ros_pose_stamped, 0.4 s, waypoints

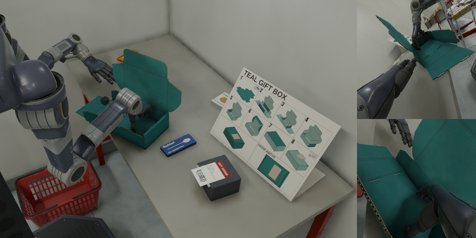R 463 16 834, 0 0 -100, 75 66 0, 90, tips 15 -6 124, 21 99 126, 4 99 125, -13 100 122, -28 100 105. L 486 352 829, 8 -30 -95, -27 91 -31, 30, tips 56 -104 74, 27 -143 97, 5 -153 102, -17 -145 97, -39 -120 88. Base. Camera -60 -914 1774, 47 59 -66, 78 -62 0
right_pose: {position: {x: 0.4634, y: 0.0157, z: 0.8341}, orientation: {x: -0.412, y: -0.911, z: 0.001, w: 0.002}}
right_gripper: {position: 0.0903}
right_thumb: {thumb_x: 0.0149, thumb_y: -0.0061, thumb_z: 0.1241}
right_index: {index_x: 0.0212, index_y: 0.0994, index_z: 0.1256}
right_middle: {middle_x: 0.0038, middle_y: 0.0991, middle_z: 0.1254}
right_ring: {ring_x: -0.0127, ring_y: 0.0999, ring_z: 0.1215}
right_little: {little_x: -0.0278, little_y: 0.0997, little_z: 0.1048}
left_pose: {position: {x: 0.4856, y: 0.3520, z: 0.8288}, orientation: {x: -0.139, y: 0.978, z: -0.154, w: 0.021}}
left_gripper: {position: 0.0295}
left_thumb: {thumb_x: 0.0558, thumb_y: -0.1036, thumb_z: 0.0741}
left_index: {index_x: 0.0271, index_y: -0.1430, index_z: 0.0967}
left_middle: {middle_x: 0.0046, middle_y: -0.1532, middle_z: 0.1021}
left_ring: {ring_x: -0.0175, ring_y: -0.1450, ring_z: 0.0973}
left_little: {little_x: -0.0392, little_y: -0.1205, little_z: 0.0884}
base: {forward: 0.0000, left: 0.0000, turn_left: 0.000}

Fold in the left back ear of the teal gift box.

right_pose: {position: {x: 0.4629, y: 0.0166, z: 0.8180}, orientation: {x: -0.411, y: -0.911, z: 0.000, w: 0.000}}
right_gripper: {position: 0.0902}
right_thumb: {thumb_x: 0.0150, thumb_y: -0.0060, thumb_z: 0.1242}
right_index: {index_x: 0.0211, index_y: 0.0993, index_z: 0.1256}
right_middle: {middle_x: 0.0038, middle_y: 0.0988, middle_z: 0.1253}
right_ring: {ring_x: -0.0128, ring_y: 0.0993, ring_z: 0.1213}
right_little: {little_x: -0.0278, little_y: 0.0993, little_z: 0.1052}
left_pose: {position: {x: 0.4860, y: 0.3528, z: 0.8278}, orientation: {x: -0.139, y: 0.978, z: -0.154, w: 0.021}}
left_gripper: {position: 0.0300}
left_thumb: {thumb_x: 0.0559, thumb_y: -0.1038, thumb_z: 0.0746}
left_index: {index_x: 0.0272, index_y: -0.1430, index_z: 0.0967}
left_middle: {middle_x: 0.0045, middle_y: -0.1532, middle_z: 0.1021}
left_ring: {ring_x: -0.0174, ring_y: -0.1443, ring_z: 0.0979}
left_little: {little_x: -0.0403, little_y: -0.1230, little_z: 0.0850}
base: {forward: -0.0002, left: -0.0002, turn_left: 0.000}
